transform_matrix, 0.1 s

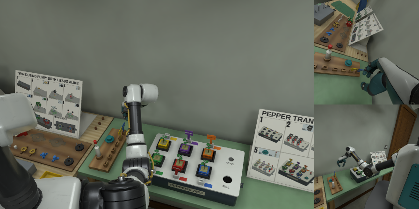R 620 -171 172, 3 3 -100, 73 68 5, 19, tips 15 30 124, 24 64 125, 6 64 125, -10 40 66, -21 38 59. Base. Camera -319 -267 997, 78 -2 -63, -7 -100 -6
matrix: -0.682 0.731 0.033 0.620 0.732 0.681 0.034 -0.171 0.003 0.047 -0.999 0.172; gripper: 0.019; thumb: 0.015 0.030 0.124; index: 0.024 0.064 0.125; middle: 0.006 0.064 0.125; ring: -0.010 0.040 0.066; little: -0.021 0.038 0.059
base: 0.000 0.000 0.000

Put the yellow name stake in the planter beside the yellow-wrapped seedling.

matrix: -0.682 0.731 0.032 0.621 0.731 0.681 0.034 -0.170 0.003 0.047 -0.999 0.172; index: 0.023 0.064 0.125; little: -0.021 0.039 0.059
base: 0.032 -0.036 0.037
